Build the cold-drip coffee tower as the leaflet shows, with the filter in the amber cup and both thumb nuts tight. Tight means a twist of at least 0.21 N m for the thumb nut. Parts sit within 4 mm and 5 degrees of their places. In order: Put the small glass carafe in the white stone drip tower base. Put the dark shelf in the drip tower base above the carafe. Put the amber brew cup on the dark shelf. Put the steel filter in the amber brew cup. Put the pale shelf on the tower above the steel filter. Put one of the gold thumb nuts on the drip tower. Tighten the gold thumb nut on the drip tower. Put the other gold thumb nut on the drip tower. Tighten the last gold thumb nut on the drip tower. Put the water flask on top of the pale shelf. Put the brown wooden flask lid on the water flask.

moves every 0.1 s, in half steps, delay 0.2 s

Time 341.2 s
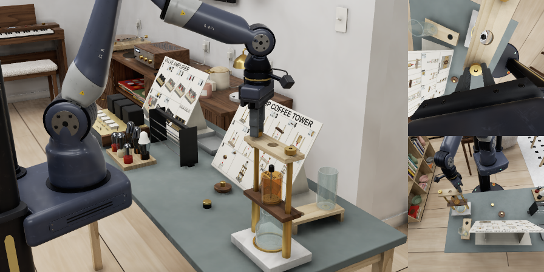C521 R533615542499600499455499411027e458518543

R500498498500510498500
R500498498500516498500
R498500500500520500500
R498500500500522500500
R498500500500522500500
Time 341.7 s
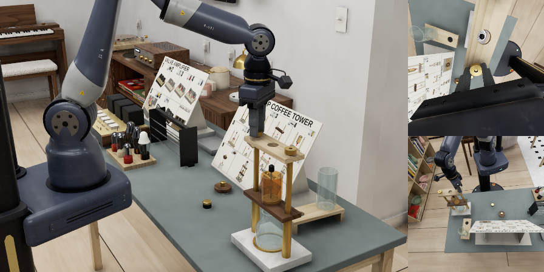C521 R533615542499600499447499415027e458518543

R498500500498522500500
R498500500498522500500
R498500498500518500500
R500500500500496500500
hold
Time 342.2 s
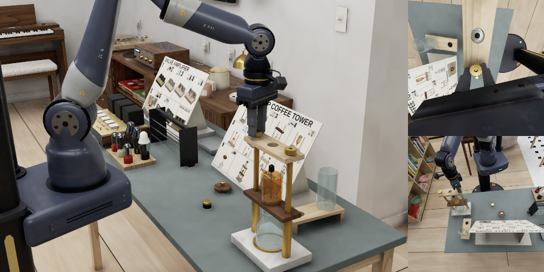C521 R533615542499600499432498426027e458518543

hold
hold
hold
R498500500500500500515
hold
hold
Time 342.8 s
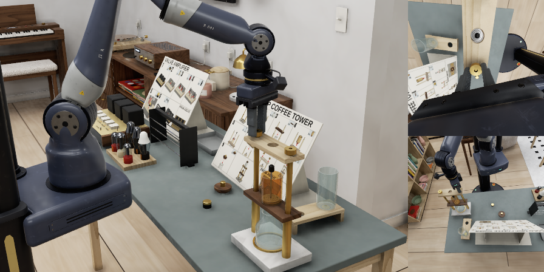C521 R533615542499600499433499425026e458518543

hold
hold
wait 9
R500494500
R500486498500500500505
R500476500
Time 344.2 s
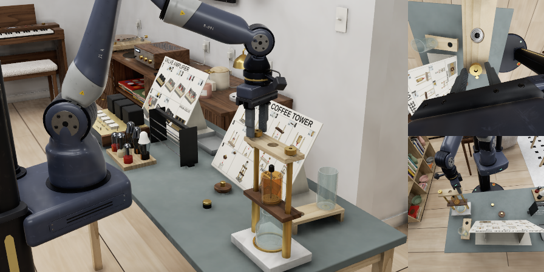C521 R533615542499600499433498426041e457518543

R500470500
R500462502500496500500
R504460502500492500500
R514472503500482500500
R524488505500472500506
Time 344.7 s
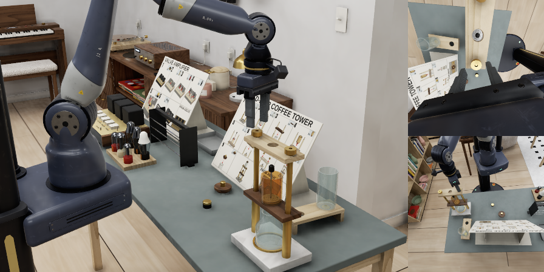C521 R533607542499600499435498424046e455517543

R530498507500466500500
R530502507500464500509
R528504509500462500500
R528504509502462500504
R530504509502462500500
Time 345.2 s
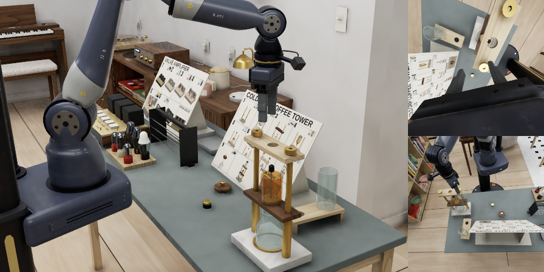C521 R540605544499600499458498409056e459519543

R530504509500462500503
R530504509500462500500
R528502509500462500504
R528502509500464500500
R532500508500464500504
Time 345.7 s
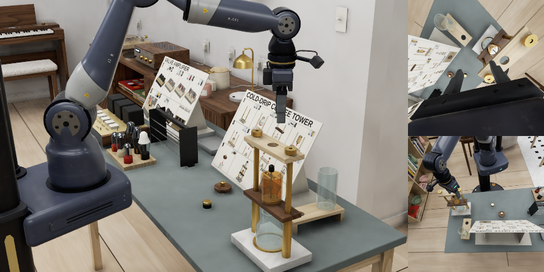C521 R549606547499600499493499400067e467523544

R532502506502462500500
R530504507502462500503
R530506509500462498500
R533510510500462498500
R533514510500462500500
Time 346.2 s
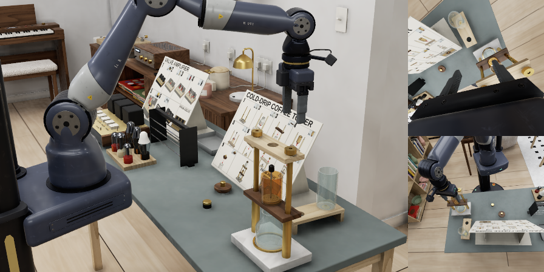C521 R557607549499600500528500404074e474528545

R531520513500464500500
R531526517500462500500
R531532517500462500505
R531538519500462500500
R529538519502464498500
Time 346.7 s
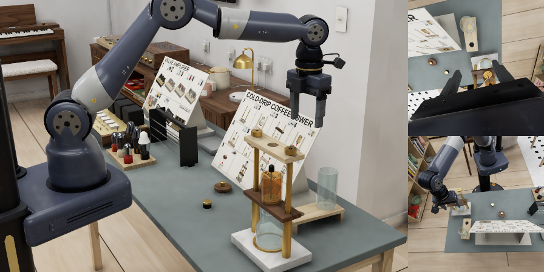C521 R566613553499600499560500420074e483536547

R529538521502464498497
R531540521500462500500
R531540521500462500500
R529538521500464498500
R525538521500468498500
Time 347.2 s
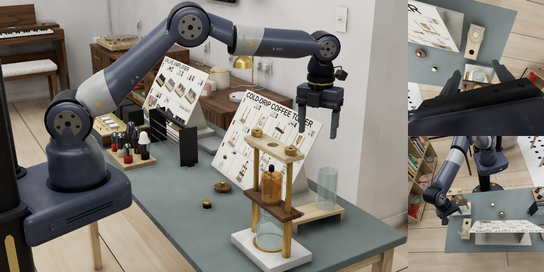C521 R575624558499600500584500446076e492547550

R523544521500472500500
R521546517500476500500
R519546515500482498500
R515548515500488498500
R511550516500490500500
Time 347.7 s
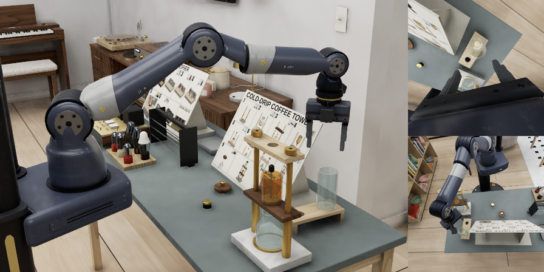C521 R582636564500600499596500471076e499560553

R509542514
R508532510502496500500
R506520506502496498500
R502510502
hold
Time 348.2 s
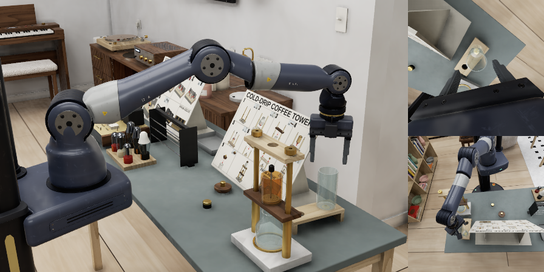C521 R586647567500600500598500478076e503570555

R498500500
hold
hold
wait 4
R496498498
hold
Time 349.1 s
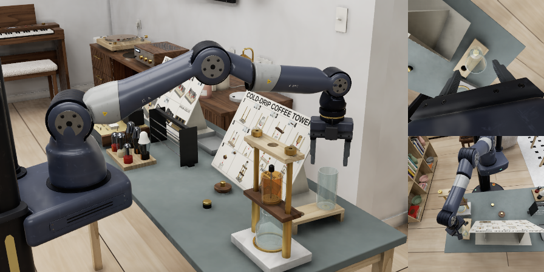C521 R586648567500600500598500478076e504571555

hold
hold
R498504500500500500503
R498510500
R498520500500500500495
R498526502
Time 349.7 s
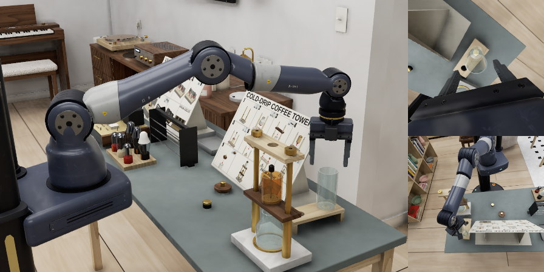C521 R586649567500600500598500478079e504571555

R498528502500500500494
R500526500500500500496
R500528498
R500526498
R500520500
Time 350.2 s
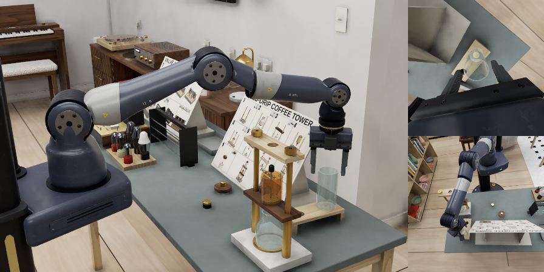C521 R586656568500600500598500478070e505575555

R500514500
hold
R498498500500500500503
hold
R498498498500500498496
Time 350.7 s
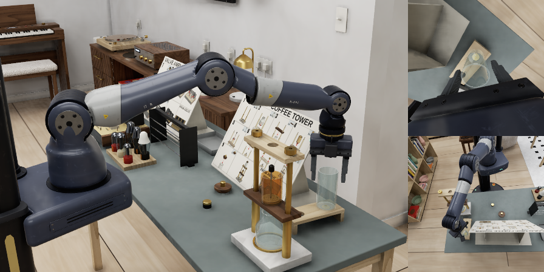C521 R586661568500600500598500478070e506579555

hold
R498498498500500500500
R498498500
hold
hold
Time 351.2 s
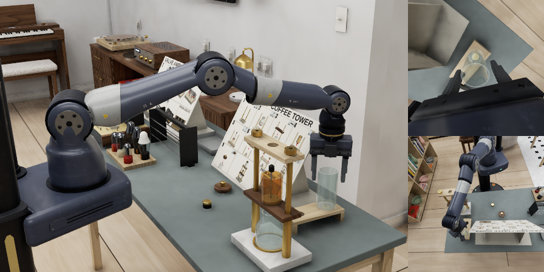C521 R586661568500600500598500478068e506578555

R498498500500500500495
hold
R498498500500500500495
hold
R498498498500500500495
hold
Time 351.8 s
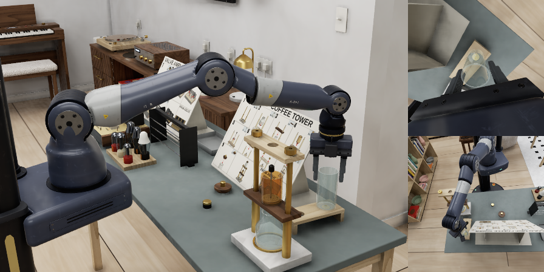C521 R586661568500600500598500478058e506579556

R498498498500500498495
hold
hold
hold
hold
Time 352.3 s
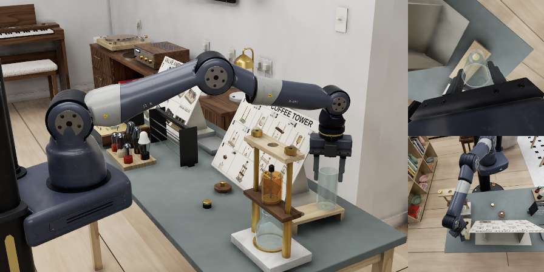C521 R586661568500600500598500478055e506578555

hold
R498494498
R498490498
R498482500
R498476502
R498468500
R498460500
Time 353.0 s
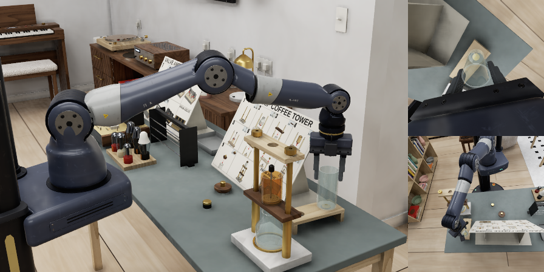C521 R586659568500600500598500478055e505577555

R496454498
R494452498
R492448492
R489440486
R483430477
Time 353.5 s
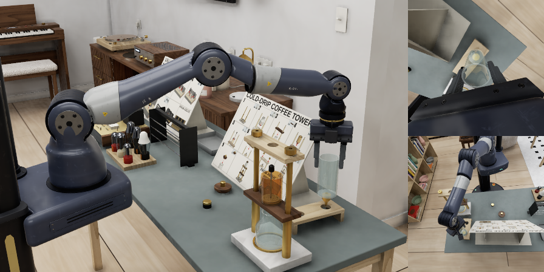C521 R586649568500600500598499478055e504572555

R479422469
R474418463
R474422463500500502500
R476420465
R476420467
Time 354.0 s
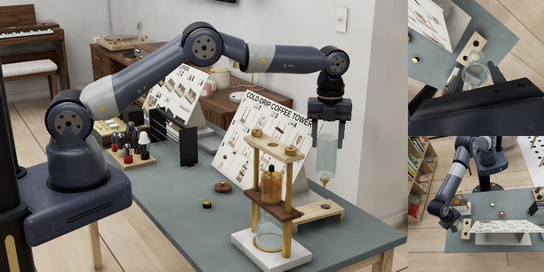C521 R582631561501600500598499478055e498558551

R474420467
R471420469
R464422468500498500500
R458428464
R458432460
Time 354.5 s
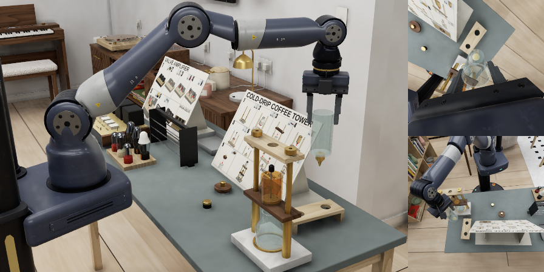C521 R575610552500600500598500478055e491545547

R458434460
R458440462
R454442466
R450446468
R451448470
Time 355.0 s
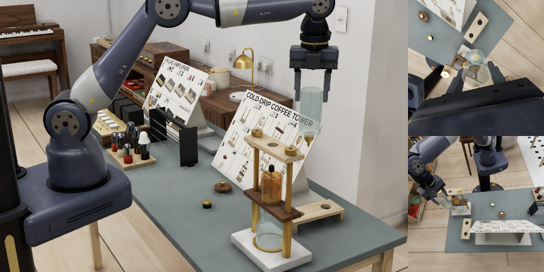C521 R565593542500600500598500479055e480533542

R453456472
R457466470
R457480472
R459490476
R461500480
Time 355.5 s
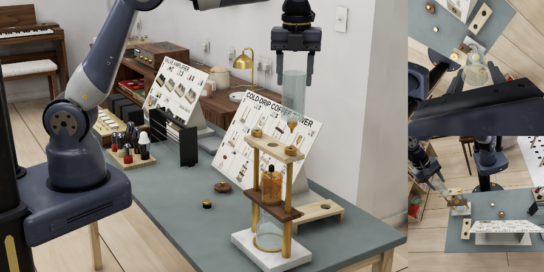C521 R552581534500600500598500479055e468524539

R467508482
R473508483
R477504487
R484500493
R490500496
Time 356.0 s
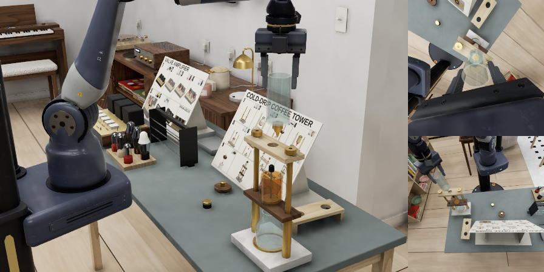C521 R543581528500600500598500479055e459519538

hold
hold
R498498500
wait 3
R498500500
R498502500
R498504500
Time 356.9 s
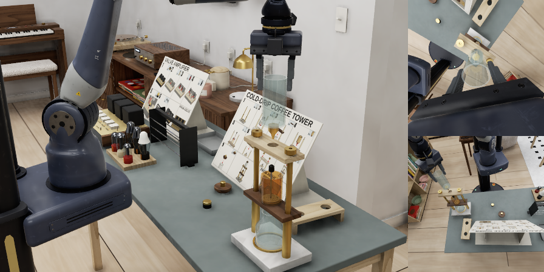C521 R541582527500600500598500479055e457518537

R498506502
R498508504
R498508504
R498508502
R498508502
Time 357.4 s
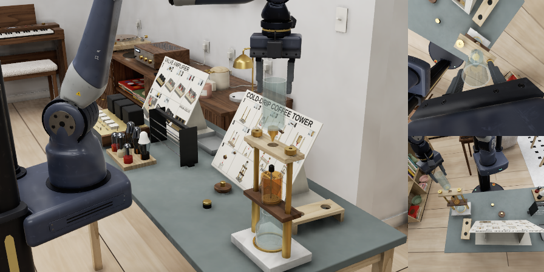C521 R541584528500600500598500479055e457518538

R498508502
R500508500
R500508500
R500510500
R500510500
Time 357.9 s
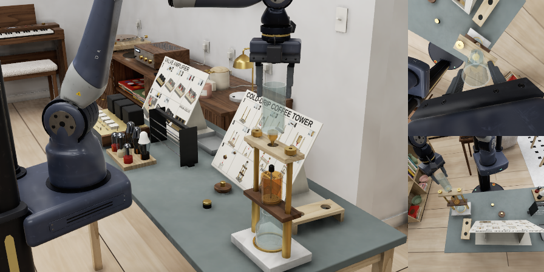C521 R541587528500600500598500479055e458518538

R498508500
R498506500
R498504498
R498502498
hold
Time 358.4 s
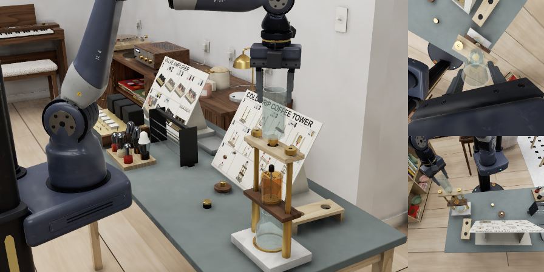C521 R541590528500600500598500479055e458518538

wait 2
R498500500
R498502500
R498502500
R498502500
R500504500
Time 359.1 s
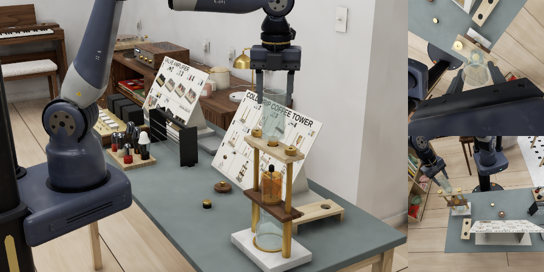C521 R541591528500600500598500479055e458518538

R500506500
R498506500
R496504500
R498504500
R498506500
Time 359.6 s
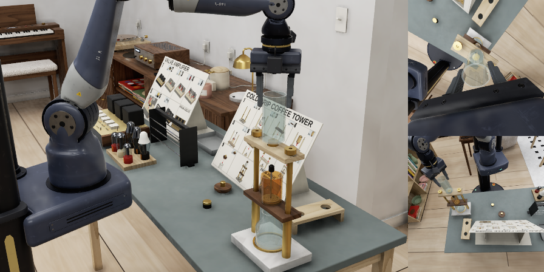C521 R541592528500600500598500479055e459518537

R498506500
R498504500
hold
R498500500
hold
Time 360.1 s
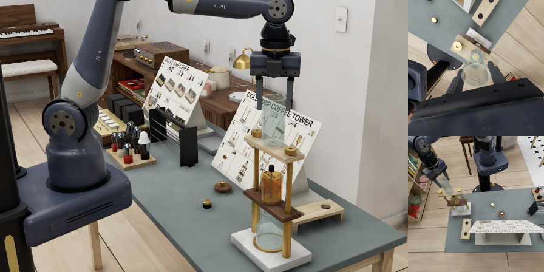C521 R541594528500600500598500479055e459518537

R500500502
R500500502
hold
R498500500
hold
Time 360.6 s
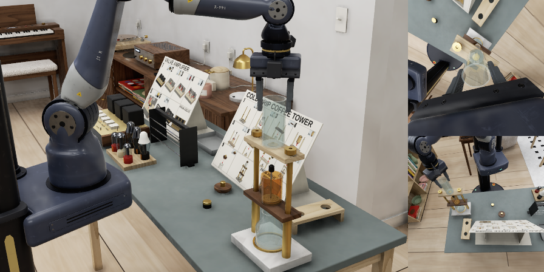C521 R541595528500600500598500479055e459519538

R498500500
R496500500
R496502500
hold
R498498500500500500500
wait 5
R498500500500500502517
hold
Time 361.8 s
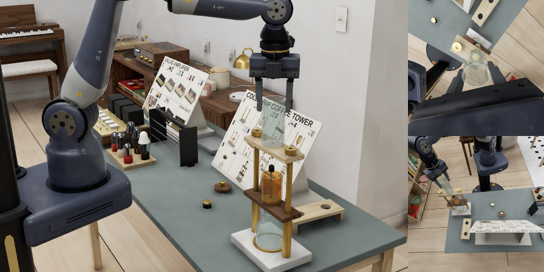C521 R541595528500600500598499479055e458518538

hold
hold
hold
hold
hold
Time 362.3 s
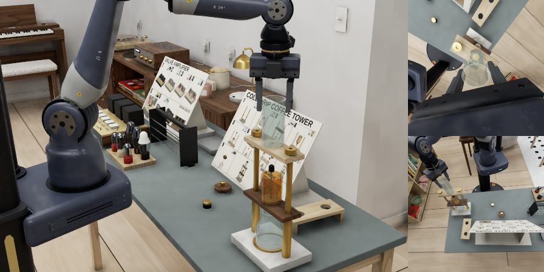C521 R541595528500600500598500479060e459518538

hold
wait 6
R500494500
R500488500
R500478498
R498466498
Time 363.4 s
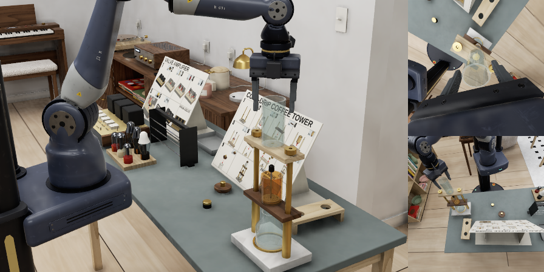C521 R541595528500600500598500479072e459518538

R498454498
R498448500
R498450506
R495460518500502500495
R484480553500504500500
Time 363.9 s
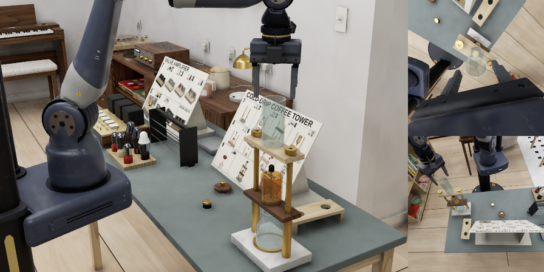C521 R541585528500600500598500479072e458518538

R474496587500506498495
R473510603500508498500
R473516605500508500495
R475524601500506500500
R474532593500506500495
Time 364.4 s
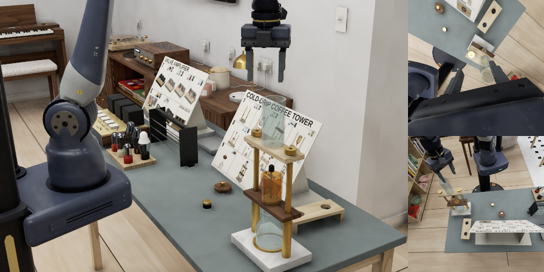C521 R537581544501600499597499475062e452515543

R476546585
R478558577502502500495
R477574571
R477584565502502500496
R477588563
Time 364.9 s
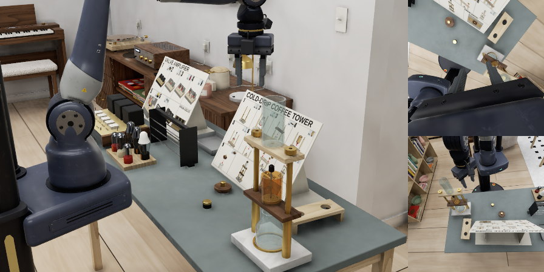C521 R530592569500600499596499470047e450515550

R477588563500500500497
R477586563
R477584563
R479584561
R481584559502500500496
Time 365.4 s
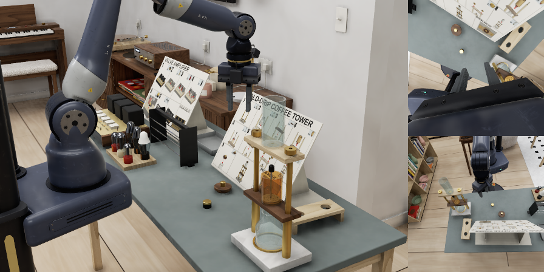C521 R524615587500600499595499470040e455518558

R479580555
R477578555
R478578549
R482582543
R488580537
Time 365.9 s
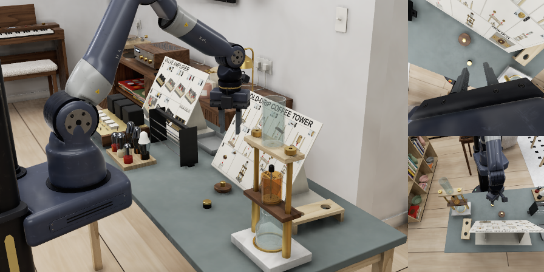C521 R519638603500600499595500470036e463525569

R492572532502500500503
R493568524
R493564518500500498495
R495564514
R497564514
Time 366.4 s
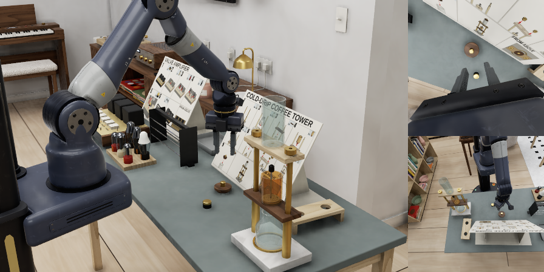C521 R516659613500600499595500470039e471536581

R498556510
R498542508
R498528506
R498518502
R498506500
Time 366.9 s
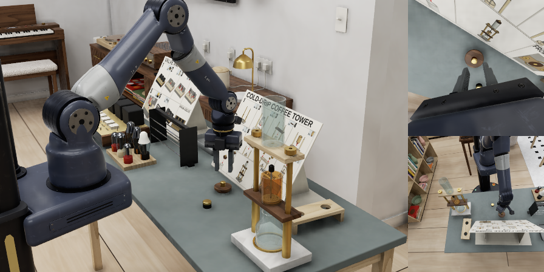C521 R515675617501600499595499470034e477546587

hold
hold
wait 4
R500498496
hold
hold
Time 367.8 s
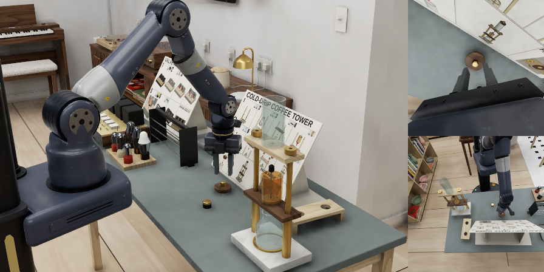C521 R515677617501600499595499470034e477548588

hold
R498504498
R498510498
R496516498
R496520500502498500503
R498524500
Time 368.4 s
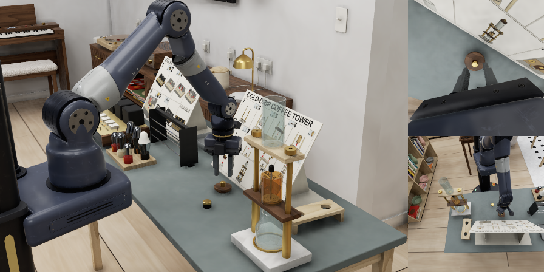C521 R515679617501600499595499470034e478549589

R500526498500500500494
R500522498
R500514500
R500510498
R500506498
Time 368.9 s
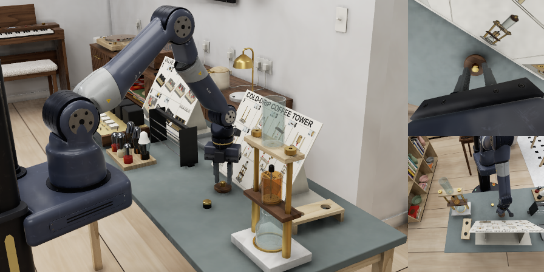C521 R514685617501600499595499470031e480553590

R498502498
R498500498
hold
hold
R500498498500500500495
hold
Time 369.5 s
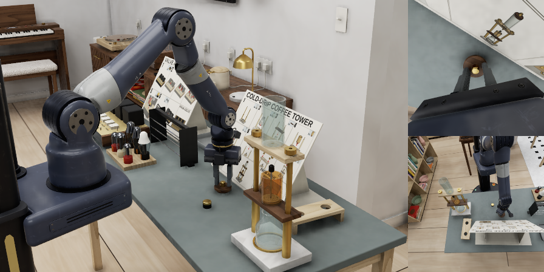C521 R514687617501600499595499470031e481555591

R500498498500500500495
R500498498500500500495
R498498500500500500495
R498498500500500500495
R500498498500500500495
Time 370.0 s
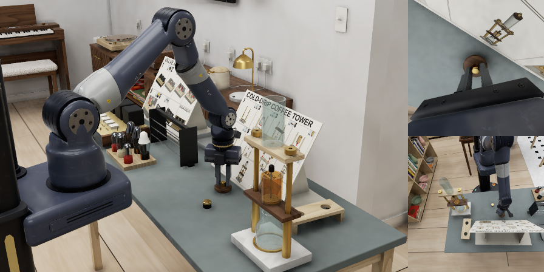C521 R514687617500600499595499470018e481555591

hold
hold
R498500498502500500495
hold
hold
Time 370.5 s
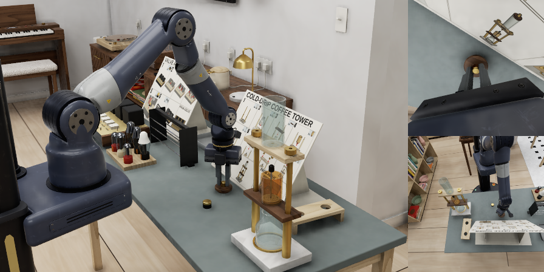C521 R515687617500600499595499470016e481555591

hold
R498492498
R496482498
R498466496
R498452492
R498434490
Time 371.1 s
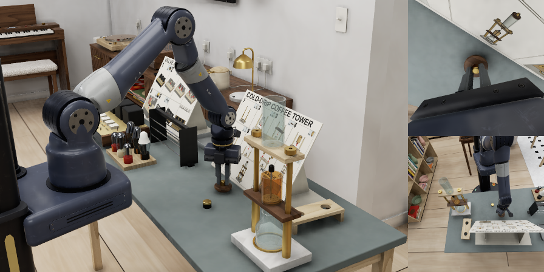C521 R514685617500600500595500470016e480553590

R497422488
R497418484
R501416480
R507414470498502500500
R512410461
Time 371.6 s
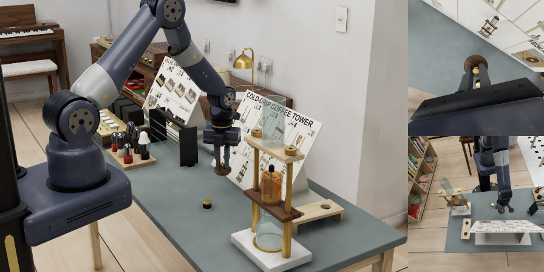C521 R514668614501600500595499470016e473540584

R516408451500504500500
R513408445
R513408441500504502500
R513408443
R513406445498502500500
